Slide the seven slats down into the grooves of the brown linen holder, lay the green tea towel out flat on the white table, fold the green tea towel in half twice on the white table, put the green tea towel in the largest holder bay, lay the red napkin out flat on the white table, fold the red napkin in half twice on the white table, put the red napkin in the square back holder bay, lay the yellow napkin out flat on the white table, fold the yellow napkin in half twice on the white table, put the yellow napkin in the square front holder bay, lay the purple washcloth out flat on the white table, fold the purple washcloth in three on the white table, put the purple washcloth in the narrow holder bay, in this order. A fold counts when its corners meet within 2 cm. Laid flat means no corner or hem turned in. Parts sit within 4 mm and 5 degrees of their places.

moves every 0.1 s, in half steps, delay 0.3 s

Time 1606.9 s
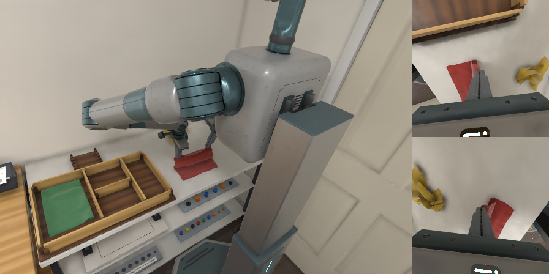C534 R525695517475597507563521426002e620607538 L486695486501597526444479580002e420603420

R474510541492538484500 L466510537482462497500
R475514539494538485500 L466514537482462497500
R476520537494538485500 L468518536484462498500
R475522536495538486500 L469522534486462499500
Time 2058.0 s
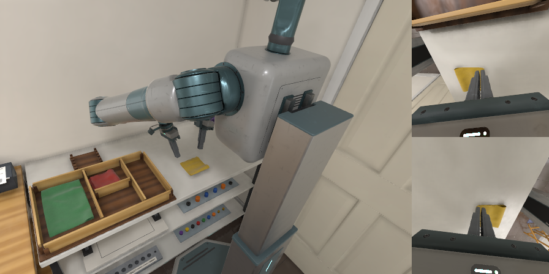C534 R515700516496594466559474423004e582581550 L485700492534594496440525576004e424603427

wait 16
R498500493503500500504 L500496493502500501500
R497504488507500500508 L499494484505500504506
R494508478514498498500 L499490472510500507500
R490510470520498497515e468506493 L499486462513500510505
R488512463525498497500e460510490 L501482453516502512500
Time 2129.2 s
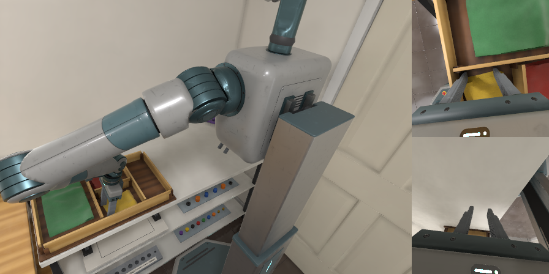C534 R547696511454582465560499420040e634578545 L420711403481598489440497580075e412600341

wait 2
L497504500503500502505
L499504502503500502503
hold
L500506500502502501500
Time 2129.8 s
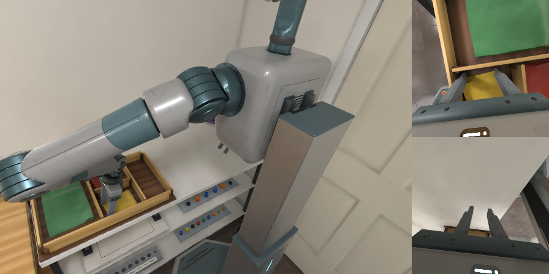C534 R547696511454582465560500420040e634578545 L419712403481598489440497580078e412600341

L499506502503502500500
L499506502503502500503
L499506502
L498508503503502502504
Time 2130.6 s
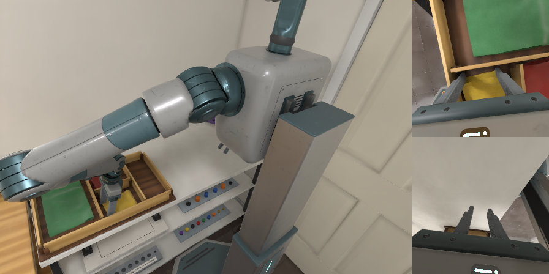C534 R547696511454582465560499420040e634578545 L419712404482598490442498581087e412600341

L498506503
L499504502
L499500502
L499494502
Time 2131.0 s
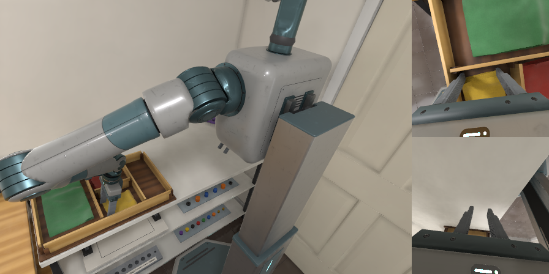C534 R547696511454582465560499420040e634578545 L419712404481598490442498581090e412600342

L499488502
L502482501
L503480500
L503480500500500500497
L503480500500498500496
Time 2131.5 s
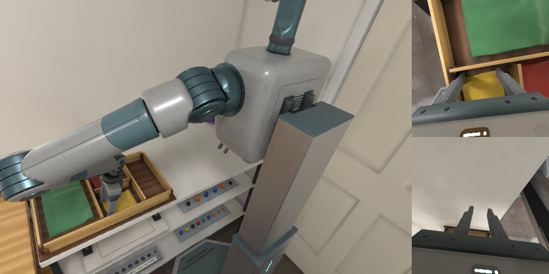C534 R547696511454582465560499420040e634578545 L419711404481598490442497581090e412600342

L503478502501496498490
L508476506504490498500
L512474511505482496481
L517472518506472495500
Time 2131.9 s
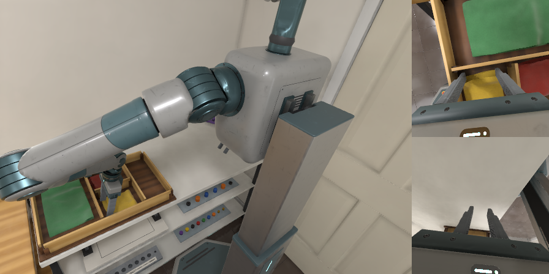C534 R547696511454582465560499420040e634578545 L419708405481598491442496581086e411598341

L517470521508466493482
L520468523510462493500
L520468523510462493491
L518472519508466493500
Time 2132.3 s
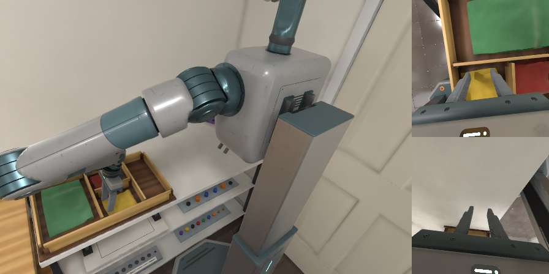C534 R547696511454582465560499420040e634578545 L420704406483598492435495576057e411597340

L512478514506474495500
L510486507
hold
L503498500
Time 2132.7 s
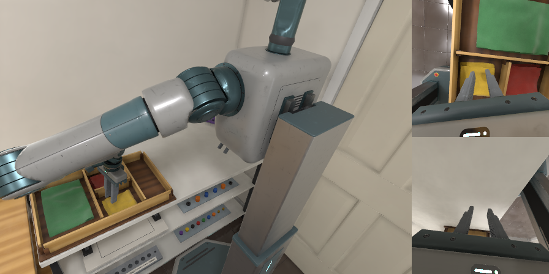C534 R547696511454582465560499420040e634578545 L423699410489599494420494559030e410596340

L501500498500498500500
hold
hold
hold
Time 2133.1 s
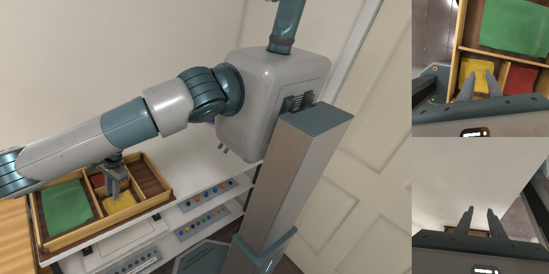C534 R547696511454582465560499420040e634578545 L424697412490599495416495554030e410596340

R498494503502504497500 L505492504501500498500
R494486511502508494500e498494503 L510482507502500497500
R487474523504514488500e500490503 L515470517505500494500e492486504
R483466532505520484500 L521458526507500490500
R478458541506524479500 L525448534510500487500
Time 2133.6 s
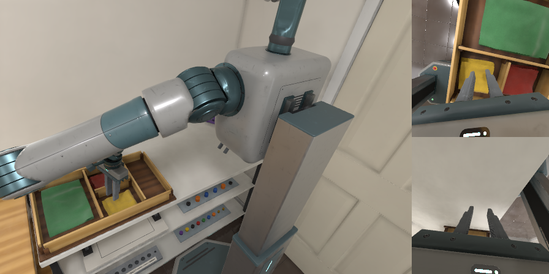C534 R547696511454582465560499420040e634578545 L424697412491599495416495553030e410596340

R476454547507528478500 L529444537511502486500
R474452551507530478500 L529442537511502486500
R477452550507532475500 L531440539510500487500
R480452553505532476500 L534442544510500487500
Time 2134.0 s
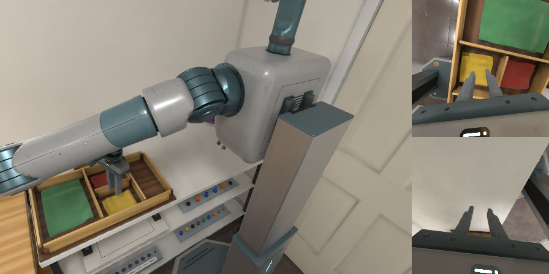C534 R544691516458586472551497414040e634576546 L427691416495600498415497553030e409593340

R485454556506534479500 L540446550508500489500
R494458564506536482500 L545450560507500490500
R499460570505540484500 L552454567505500494500
R506462575505542486500 L557456574504500495500
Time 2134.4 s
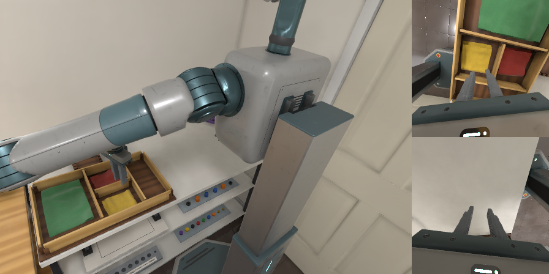C534 R540683525466592482534494406040e631572548 L432681423503600504416500554030e408591341

R509464577504542488503e494474505 L559458575504500495500
R510464576504542488500 L559458575504500495500
R511462574505542486495 L559458575504500495500
R510462576505542486500 L559458575504500495500
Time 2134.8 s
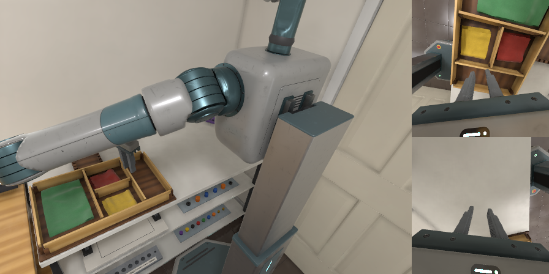C534 R539677536473596491512495401040e630568549 L440674434507599508416502554030e407594349

R510462576505542486500 L559460575504500495500
R510462576505542486500 L560460573504500495500
R510462576504542488500 L558462572505500496500
R511466574501542488500 L560464566508500496500e511514584
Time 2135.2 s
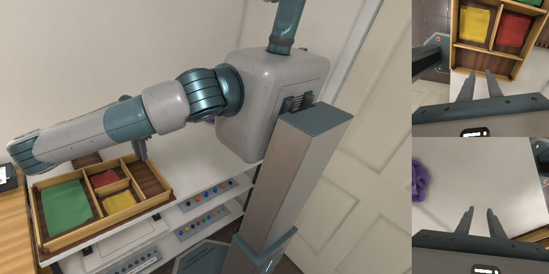C534 R540671549479598500487497401038e629564550 L449667447510599510416503554030e406599363

R514470574499542492503 L561468562510500497500e515512577
R516472575498544493500 L563470559511500498500
R517474573498544496500 L565472557513500500500
R517476573496544495496 L563474553513500500500
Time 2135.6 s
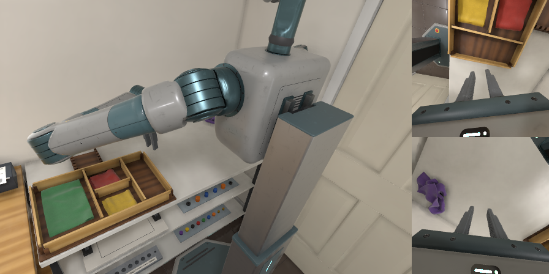C534 R542665562487599506463501407038e627561550 L459661459512598513416503554030e408603378

R518476572495542496500 L558476549510500500500
R515474569495542496500 L548480539508500499500
R514476564497540498500 L535484527506500499500
R511480551498532496500e475490506 L520490513
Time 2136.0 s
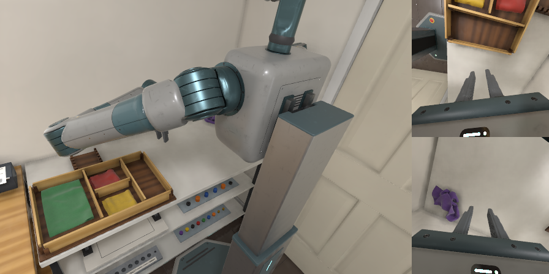C534 R545661575492599507441501419041e625559551 L470656470513597519416500554030e411606390

R508484536500524497500 L509494504
R504490521
hold
L500498497
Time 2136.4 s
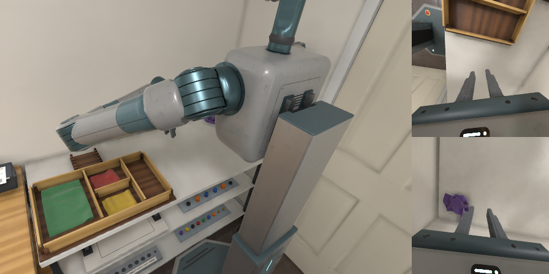C534 R547657587495600505424500435037e623558552 L476653476513597522416499554030e413608397

R500496497
hold
hold
hold
hold
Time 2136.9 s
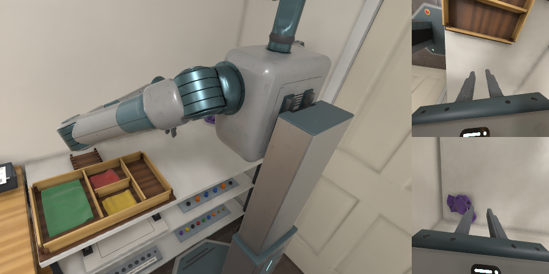C534 R548656590496600505420500440037e622557552 L476653476513597523416499554030e414608398

hold
L498498496
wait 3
Re493504502 Le499504502
R500504497e493510502 L501506498e499510502
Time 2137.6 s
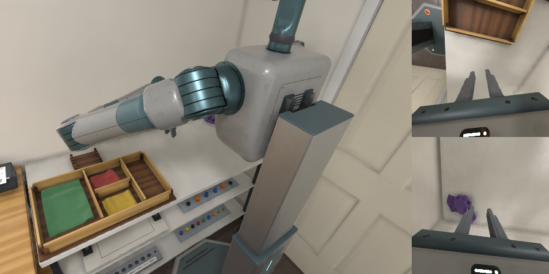C534 R548656589496600506420500440037e622557552 L476653476513597523416499554030e413607397

R500516497e493522502 L501518498e499520502
R501532496e493536502 L501532498e499534502
R501548496e493548502 L500548497e500546500
R500560497e492558501 L500560497e501556496
R500558497e492558501 L500560497e501556496
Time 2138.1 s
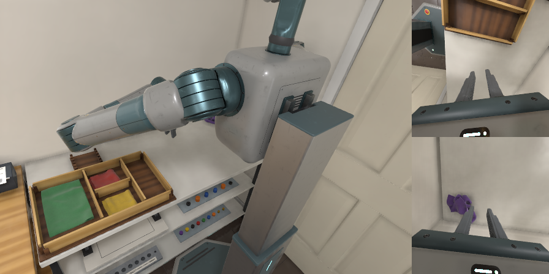C534 R548657590496600506420500440037e622558552 L476654476513597523416499554030e413609398

R500554497e492556501 L501556496e501554498
R500550497e493554502 L501552496e500552500
R501546498e494554501 L501548496e499552502
R501550498e494556501 L500550497e500554500
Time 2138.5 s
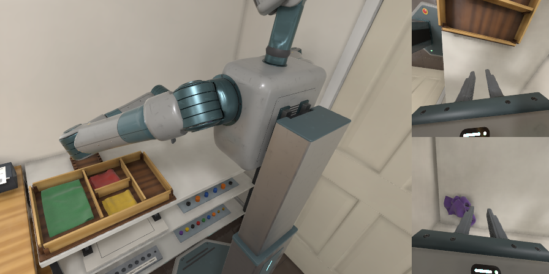C534 R548667589496600506420500440037e621567552 L476663476513597523416499554030e414617397

R501548498e494554501 L498548499e499552502
R500552497e494556501 L500552497e500552500
R500550497e494554501 L501550498e500552500
R500546497e494552501 L500548497e500550500
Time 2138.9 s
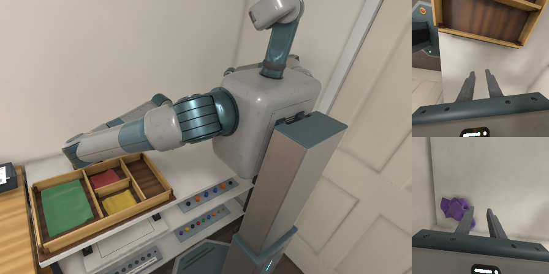C534 R548674589496600506420500440037e621575552 L476671476513597523416499554030e414626397

R500544497e494550501 L500546497e499548502
R500546497e494552501 L500548497e499550502
R501546496e494552501 L500548497e499550502
R500538497e497548500 L501538498e498546503
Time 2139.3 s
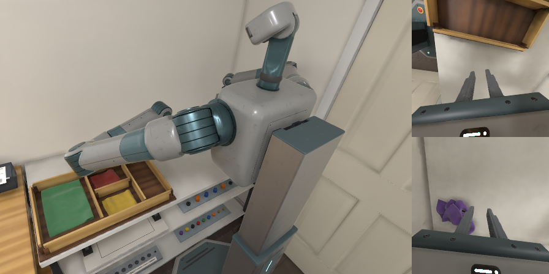C534 R548685589496600506420500440037e621584552 L476681476513597523416499554030e414635397

R500522497e497534500 L501524498e498532506
Re497518500
hold
hold
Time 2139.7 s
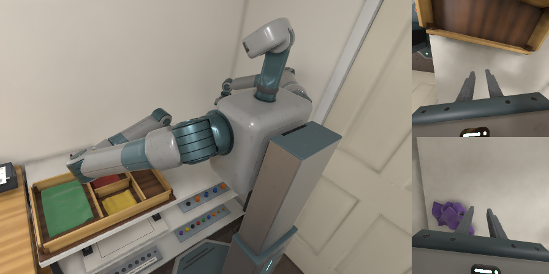C534 R548692589496600506420500440037e621592552 L476689476513597523416499554030e413643397

hold
L500500497
hold
hold
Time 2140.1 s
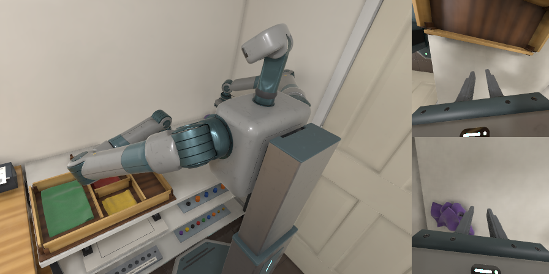C534 R548694589496600506420500440037e622594552 L476690476513597523416498554030e413645398

Re501520498
Re505540496
Re509552494
Re510554493
Re508554493
Re506554492
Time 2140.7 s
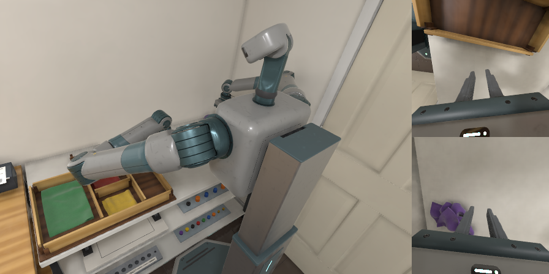C534 R547694589496600506420500439037e622597552 L476690476513597523416499554030e413645398

Re502556491
Re500556490
Re498556489
Re497556488
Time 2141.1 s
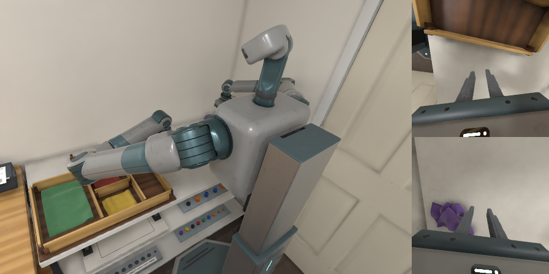C534 R547694589496600505420500440037e625606550 L476690476513597523416499554030e413645398

Re494556488
Re493558487
Re491558486
Re488558486
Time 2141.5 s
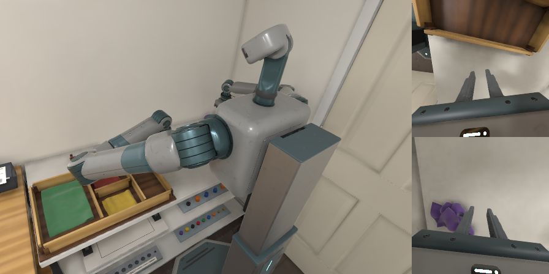C534 R548694589496600505420500440037e626615548 L476690476513597523416499554030e413645398

Re487558485
Re482560484
Re479560481
Re479550484
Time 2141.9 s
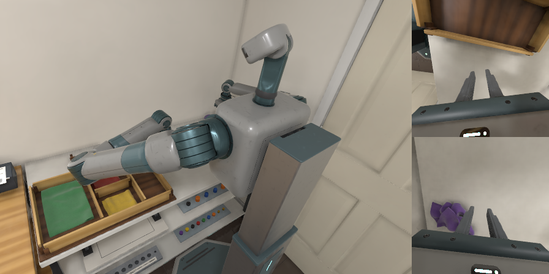C534 R548694589496600505420500440037e625624546 L476690476513597523416499554030e413645398

hold
hold
hold
hold
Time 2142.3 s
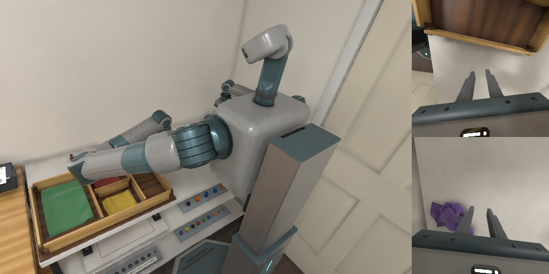C534 R548694589496600505420500439037e623633543 L476690476513597523416499554030e413645398

R502498501504496498500
R505496504508492496500
R507494510515484494500
R511492516522478491500
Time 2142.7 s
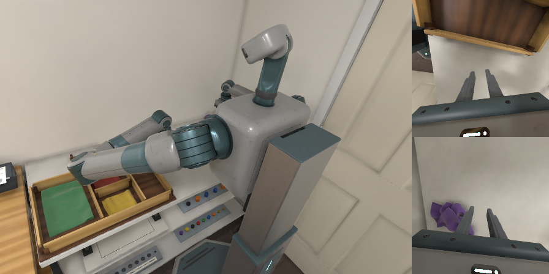C534 R548694589496600506420500440037e623635542 L476690476513597523416499554030e413645398

R513492520528472489500
R513490523530470487500
R513490523533468487500
R513490523531468486500
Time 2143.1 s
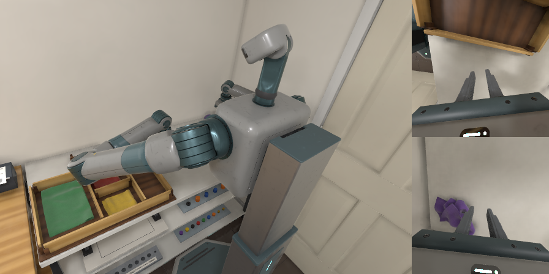C534 R549693592499599514427509433037e624634542 L476690476513597523416499554030e413645398

R513492520531468483500
R509494517529468482500
R510496513527470478500
R511500508524470475500
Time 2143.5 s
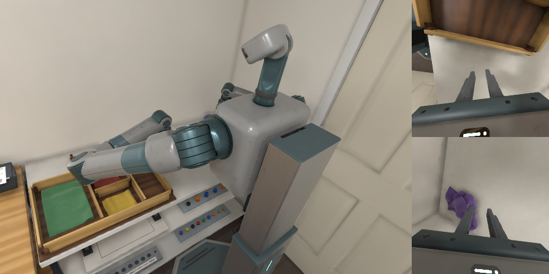C534 R551692595502595530439525425037e627633542 L476690476513597523416499554030e413645398

R514502505523470473500
R512502504522470471500
R512502504523472470500
R510502503521472469500
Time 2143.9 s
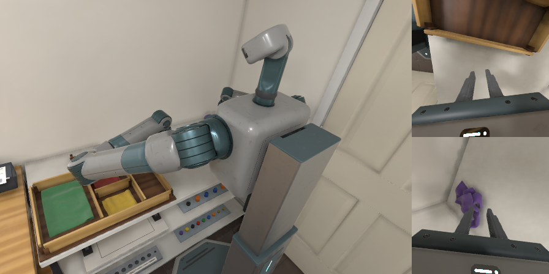C534 R553692599507588547460546420037e629632542 L476690476513597523416499554030e413645398

R510504503521472469500
R510504503521472469500
R510504503523472470500
R510502503523472470500
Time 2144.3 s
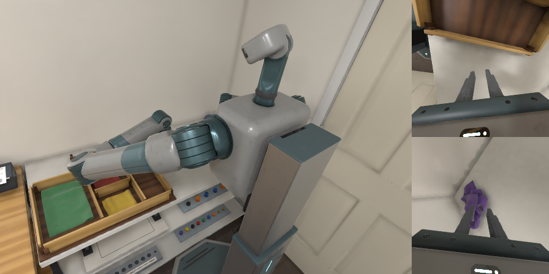C534 R555693600512579560483561423037e629633541 L476690476513597523416499554030e413645398

R510502503523472470500
R509502502522472471500
R509502502522472471500
R508504503522474471503
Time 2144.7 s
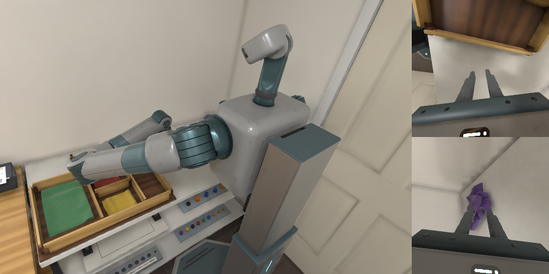C534 R556694601514568572507572431037e629634541 L476690476513597523416499554030e413645398

R508508506523478480500
R508512509524482488495
R507518513526488499500
R508524516526494509494
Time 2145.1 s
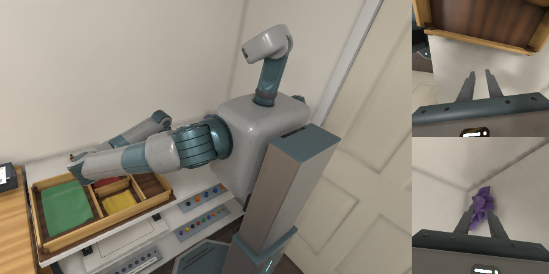C534 R557694602513556582530577443040e631635540 L476690476513597523416499554030e413645398

R508526519526498515500
R508526516525500517500e498526486
R507520513521500516500
R504512508516500512500
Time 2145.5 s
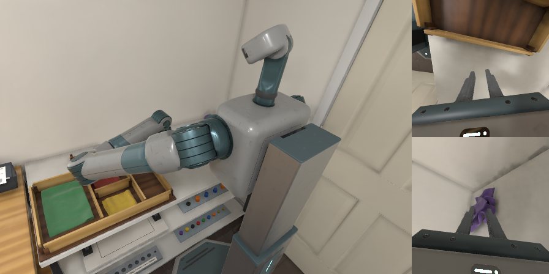C534 R559698604507543590533584457034e633638538 L476690476513597523416499554030e413645398

R502506504
hold
hold
hold
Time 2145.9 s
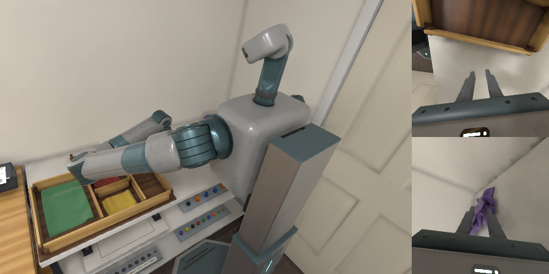C534 R560701607504533594526591467034e633641536 L476690476513597523416499554030e413645398

hold
hold
hold
R503496500
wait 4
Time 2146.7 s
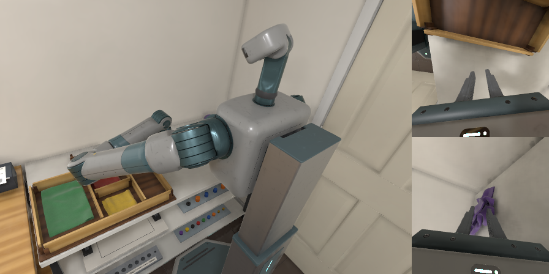C534 R560702607504533594525591468034e633642535 L476690476513597523416499554030e413645398

R499498502500500500503
R499498504
R500496510502500501495
R500496513502500501493
R501496516
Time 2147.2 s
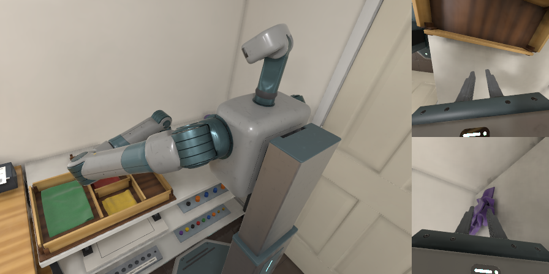C534 R560702607504533594525591467037e633642535 L476690476513597523416499554030e413645398

R501496516500498500500
R502496517
R503496515500498500497
R503498515500500500507
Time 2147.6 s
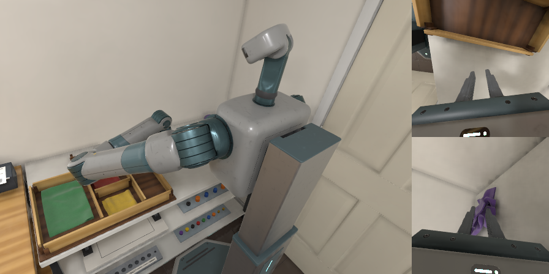C534 R560702610504532595525591468030e633642536 L476690476513597523416499554030e413645398

R502498514
R502498514
R500498513
R500498510
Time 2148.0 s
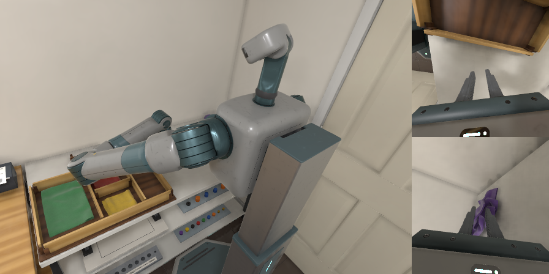C534 R560701612503532595525591468027e633641536 L476690476513597523416499554030e413645398

R500498507
hold
hold
hold
